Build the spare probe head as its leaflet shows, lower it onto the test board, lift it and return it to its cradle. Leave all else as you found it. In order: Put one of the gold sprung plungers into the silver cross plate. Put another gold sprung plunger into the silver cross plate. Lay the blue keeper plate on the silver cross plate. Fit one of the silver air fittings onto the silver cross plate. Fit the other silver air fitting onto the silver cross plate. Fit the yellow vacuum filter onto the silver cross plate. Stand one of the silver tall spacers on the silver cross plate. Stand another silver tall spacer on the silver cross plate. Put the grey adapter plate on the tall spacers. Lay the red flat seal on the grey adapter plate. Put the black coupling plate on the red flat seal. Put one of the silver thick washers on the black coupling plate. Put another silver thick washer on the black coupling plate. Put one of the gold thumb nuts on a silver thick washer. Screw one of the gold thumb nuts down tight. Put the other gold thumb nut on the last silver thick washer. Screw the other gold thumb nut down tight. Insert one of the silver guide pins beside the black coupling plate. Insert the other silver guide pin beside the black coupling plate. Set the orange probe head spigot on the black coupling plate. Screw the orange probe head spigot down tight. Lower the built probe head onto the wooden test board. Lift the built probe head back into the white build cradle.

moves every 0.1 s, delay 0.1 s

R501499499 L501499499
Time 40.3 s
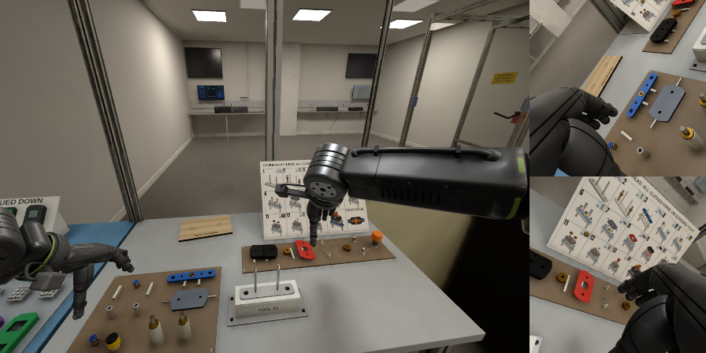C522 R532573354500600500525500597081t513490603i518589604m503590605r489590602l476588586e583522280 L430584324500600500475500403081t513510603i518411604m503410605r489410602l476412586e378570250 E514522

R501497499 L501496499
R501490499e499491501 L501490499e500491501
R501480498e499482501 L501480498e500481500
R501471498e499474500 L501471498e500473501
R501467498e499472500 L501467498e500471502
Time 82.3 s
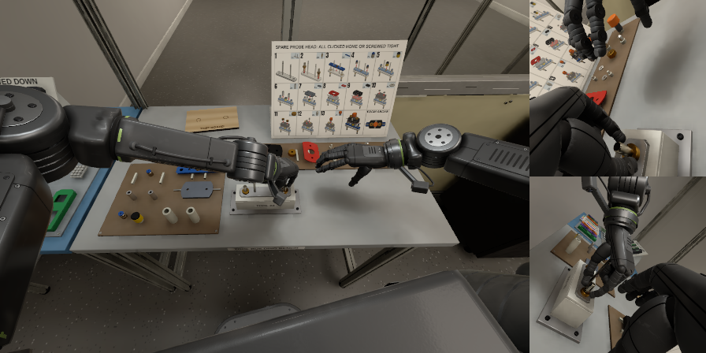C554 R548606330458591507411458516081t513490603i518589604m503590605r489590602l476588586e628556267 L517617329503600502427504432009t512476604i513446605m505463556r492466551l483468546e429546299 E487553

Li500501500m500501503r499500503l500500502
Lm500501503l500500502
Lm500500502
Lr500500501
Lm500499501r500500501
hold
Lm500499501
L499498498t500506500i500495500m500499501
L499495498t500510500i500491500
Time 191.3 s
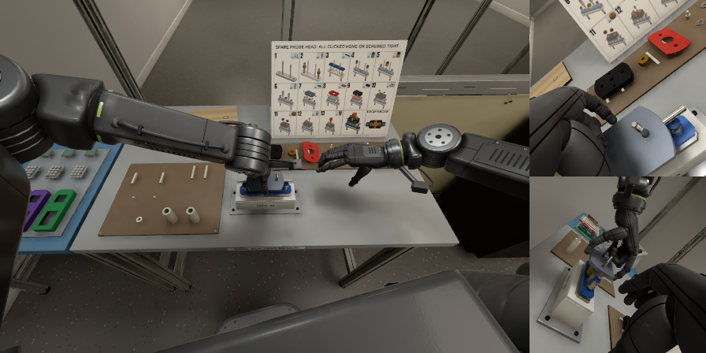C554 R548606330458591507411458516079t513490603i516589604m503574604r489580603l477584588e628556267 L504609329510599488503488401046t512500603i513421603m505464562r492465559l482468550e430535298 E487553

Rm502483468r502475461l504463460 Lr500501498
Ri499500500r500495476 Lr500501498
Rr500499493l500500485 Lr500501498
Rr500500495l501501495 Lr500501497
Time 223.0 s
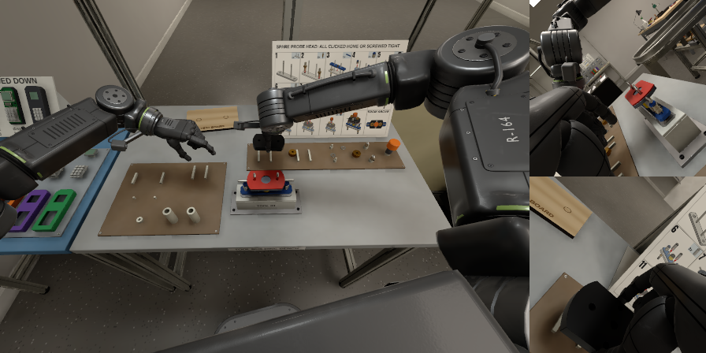C554 R507608363500600501504499600033t513507605i514570605m506536553r492534548l483532545e575539322 L463601342543590494411543512046t512501603i513421603m505464562r492467555l482468550e400564281 E487553

R496457439499497500500e496444483
R496463438499497499500e492445481
R497471440499497499500e488448480
R498479445499497499500e488459483
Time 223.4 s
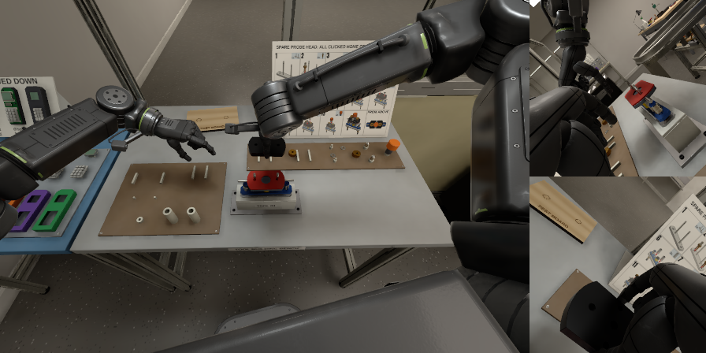C554 R505595344499600501501499600033t513507605i514570605m506536553r492534548l483532545e576523317 L463601342543590494411543512046t512501603i513421603m505464562r492467555l482468550e400564281 E487553

R498492454e488474490
R499502464499498500500e486484494
R499510478e486491498
R500511489e487493499
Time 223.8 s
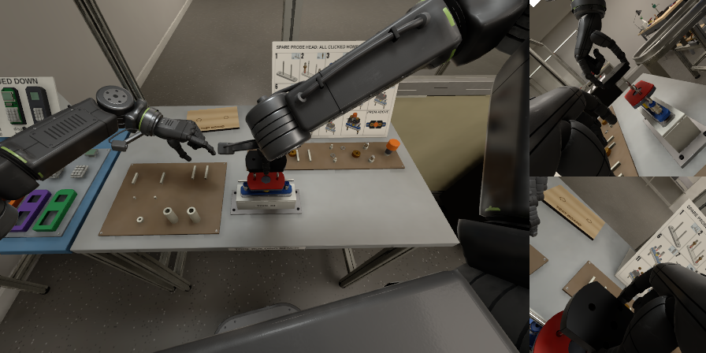C554 R504592330499600501498499600033t513507605i514570605m506536553r492534548l483532545e572512313 L463601343543590494411543512046t512501603i513421603m505464562r492467555l482468550e400564281 E487553

R500508495e491496500
hold
hold
hold
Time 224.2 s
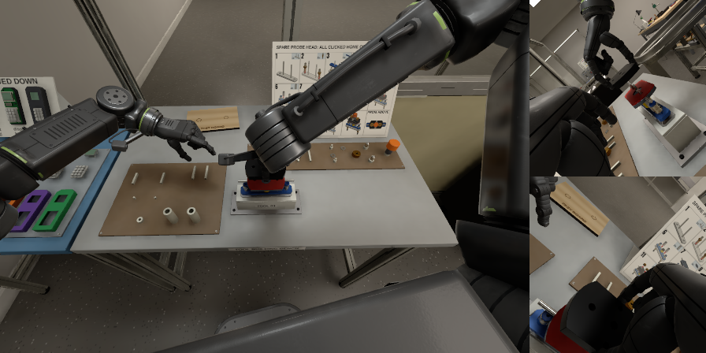C554 R504595328499600500498500600033t513507605i514570605m506536553r492534548l483532545e569510312 L463602342543590494411543512046t512501603i513421603m505464562r492467555l482468550e401564281 E487553

hold
R501502500500500499500
R501505500500501499500
R501507499500501498500
R501507499
R500506499500501499500
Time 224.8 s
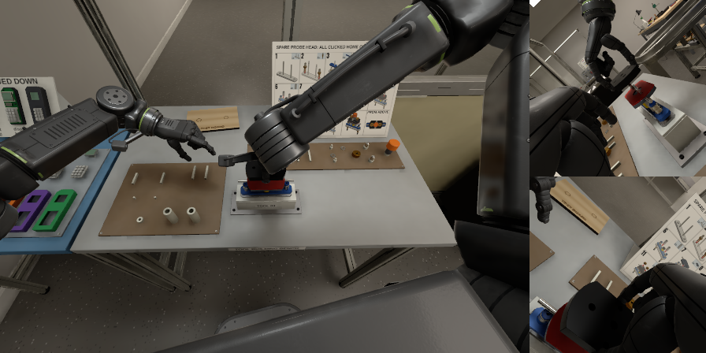C554 R505596328501600500498500600033t513507605i514570605m506536553r492534548l483532545e568511313 L463602342543590494411543512046t512501603i513421603m505464562r492467555l482468550e400564281 E487553

R500504499
R500503499
R501503499
R501504499
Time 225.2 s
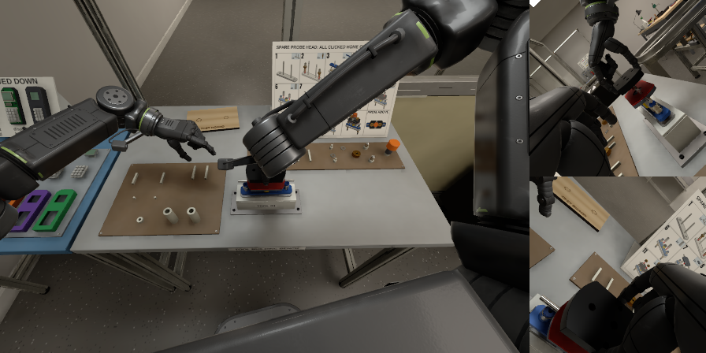C554 R504598328501600500499500600033t513507605i514570605m506536553r492534548l483532545e566512314 L463602342543590494411543512046t512501603i513421603m505464562r492467555l482468550e400564281 E487553

hold
R500502498
hold
hold
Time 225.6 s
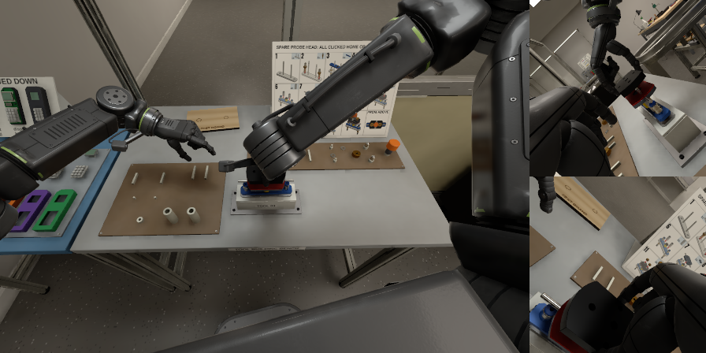C554 R505600328502600500499500600033t513507605i514570605m506536553r492534548l483532545e566513314 L463602342543590494411543512046t512501603i513421603m505464562r492467555l482468550e400564281 E487553

hold
R501502499
R501505499
R501509499
R500511499
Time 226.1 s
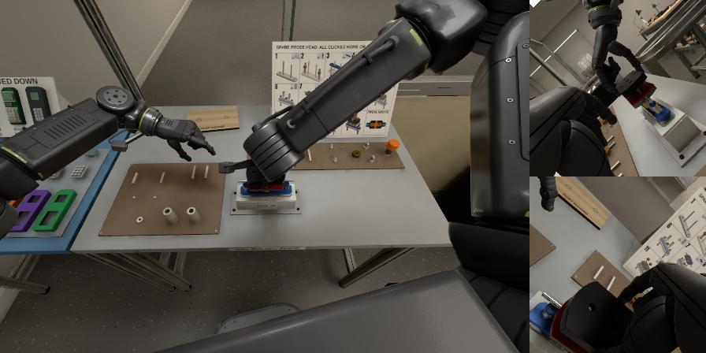C554 R505601328501600500499500600033t513507605i514570605m506536553r492534548l483532545e565513315 L463602342543590494411543512046t512501603i513421603m505464562r492467555l482468550e400564281 E487553

R500510499
R500508499
R501505499
hold
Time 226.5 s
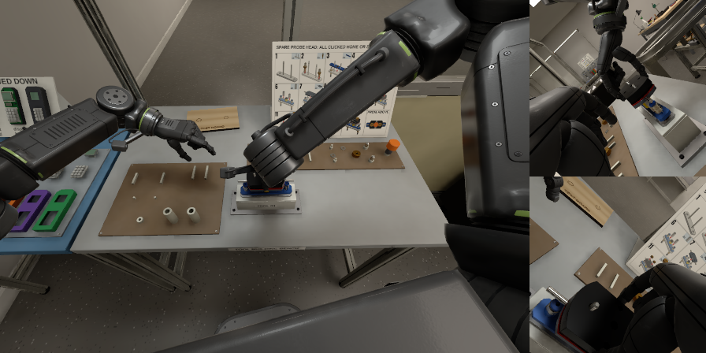C554 R504604328501600500499500600033t512507605i514570605m506536553r492534548l483532545e564516316 L463602342543590494411543512046t512501603i513421603m505464562r492467555l482468550e400564281 E487553

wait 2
Rt502524496i502477495l500500501
Rt500508500i500492500l500500501
Rt500499500i500501500l501500500
Rt500499500i500501500l500500499
Rt500499500i500501500
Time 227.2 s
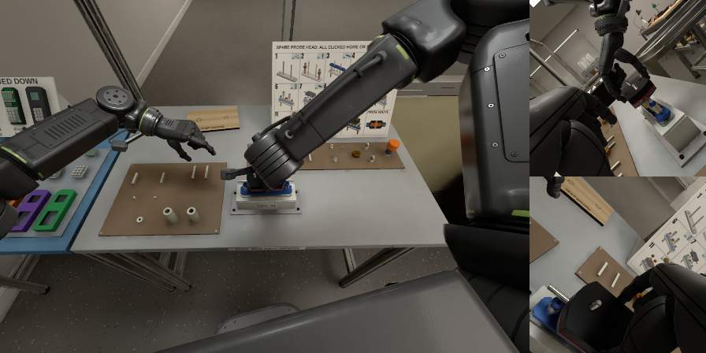C554 R505605328501600500499500600036t512506605i514571605m506536553r492535548l483532546e564516317 L463602343543590494411543512046t512501603i513421603m505464562r492467555l482468550e400564281 E487553

Rt500498500i500502500
Rt500494499i500505500m500500501r500500501l500500501
Rt500494500i499507500m500500505r500498502l500500503
Rt500496500i499504500m500501506r500499505
Rt500499500m500501506
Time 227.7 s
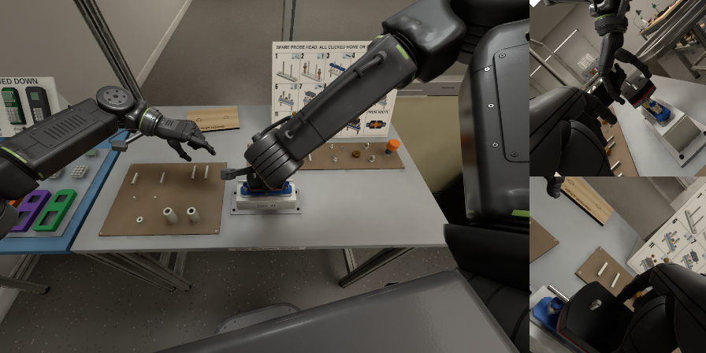C554 R505605328501600500499500600045t512500604i513578605m506536556r492533549l482532547e564516317 L463602343543590494411543512046t512501603i513421603m505464562r492467555l482468550e400564281 E487553

Rt500502500m500500505r500500503l501500501
Rr500500502l501500501
Rr500500502
hold
Rl500501501
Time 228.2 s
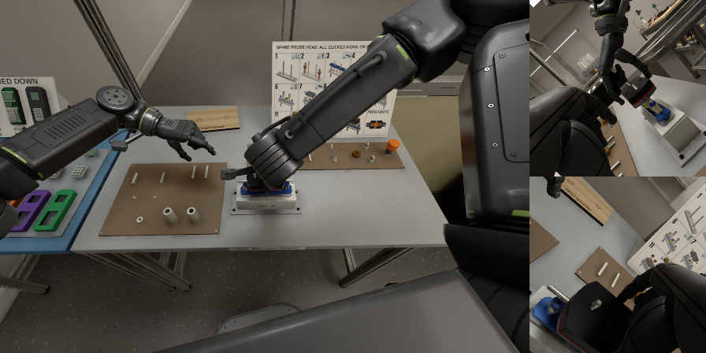C554 R505605328501600500499500600044t512501604i513578605m506536562r492533554l482532549e564516317 L463602343543590494411543512046t512501603i513421603m505464562r492467555l482468550e400564281 E487553

Rr500500501
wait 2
Rt500497500i500503500
Rt500493500i500507499
Rt500490500i500510499
Rt500491499i500508499
hold
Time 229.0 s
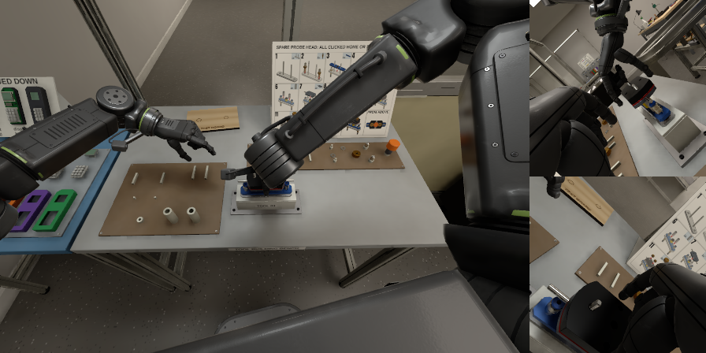C554 R505605328501600500499500600053t512495604i513584605m506536562r492533555l482533550e564516317 L463602343543590494411543512046t512501603i513421603m505464562r492467555l482468550e400564281 E487553

hold
hold
hold
R500496499t500505501i500495501
R500491499t501509500i500489495
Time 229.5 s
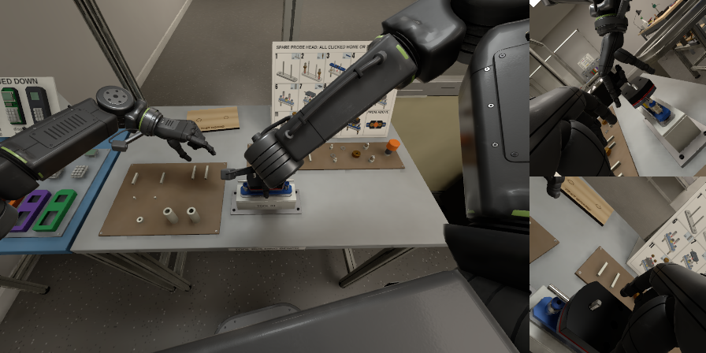C554 R505605328501600500499500600060t512489603i513587604m506536562r492533555l482533550e564516317 L463602343543590494411543512046t512501603i513421603m505464562r492467555l482468550e400564281 E487553

R500484499t500512495i500488491e503488493
R502479500500501500500t500514489i500491489
R511480506500504501500t500512487i501492489
R522485513500507503500t501512491i501490494
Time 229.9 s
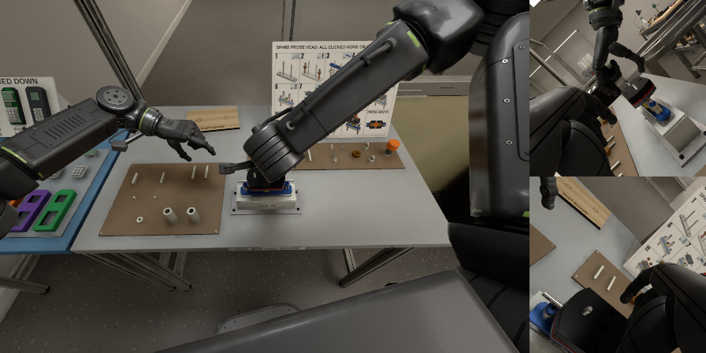C554 R505600328501600500500500600037t513505597i513572596m506536562r492533555l482533550e565513315 L463602342543590494411543512046t512501603i513421603m505464562r492467555l482468550e401565281 E487553

R533492522500513506500t501511495i501489496
R542497528501517508500t501510498i500494499e544508490
R548501531502521509500t500504499i500495500
R551503533503522509500t500501500
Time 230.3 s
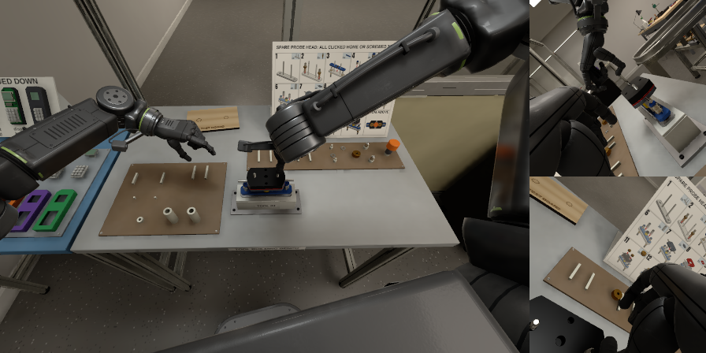C554 R515597336495600500514500599019t514517590i514561591m506536562r492533555l482533550e576513312 L463602343543590494411543512046t512501603i513421603m505464562r492467555l482468550e400564281 E487553

R552506533503523509500
R552509534503523508500t500501500i500499500
R551512534504523508500t500499500i500498500e541531489
R551514534505522508500t500504499i501494498m500500499r500501499l500500499e537534489
